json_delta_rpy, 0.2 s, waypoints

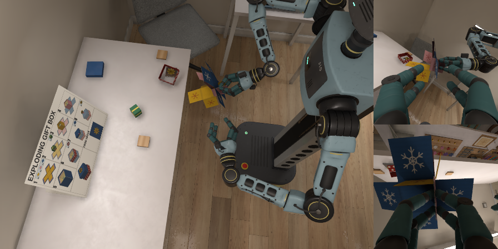R 408 -16 1023, 82 24 -51, -24 97 8, 0, tips 18 -6 130, 19 4 130, -19 6 129, -19 -4 130. L 408 172 1057, 24 -97 -7, -82 -24 51, 44, tips 18 30 131, 19 -30 131, -19 -30 131, -19 30 131. Base. Camera 521 609 2118, 2 -37 -93, -99 -12 2

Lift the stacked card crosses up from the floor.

{"right": {"position": {"x": -0.1, "y": 0.1, "z": 0.5}, "rotation": {"roll": 0.4, "pitch": -0.3, "yaw": -0.3}, "thumb": {"thumb_x": -0.2, "thumb_y": 18.0, "thumb_z": -10.0}, "index": {"index_x": 0.0, "index_y": -29.0, "index_z": -21.0}, "middle": {"middle_x": 0.0, "middle_y": -28.0, "middle_z": -19.0}, "ring": {"ring_x": 0.0, "ring_y": 27.9, "ring_z": -20.0}}, "left": {"position": {"x": 0.6, "y": -0.3, "z": 0.8}, "rotation": {"roll": 0.3, "pitch": -0.2, "yaw": 0.1}, "grip": 0.40, "thumb": {"thumb_x": 0.0, "thumb_y": 0.8, "thumb_z": -0.3}, "index": {"index_x": 0.0, "index_y": -0.3, "index_z": 0.0}, "middle": {"middle_x": 0.0, "middle_y": -0.5, "middle_z": 0.4}, "ring": {"ring_x": 0.0, "ring_y": 0.2, "ring_z": 0.1}}, "base": {"forward": 4.1, "left": -0.8, "turn_left": 0.0}}
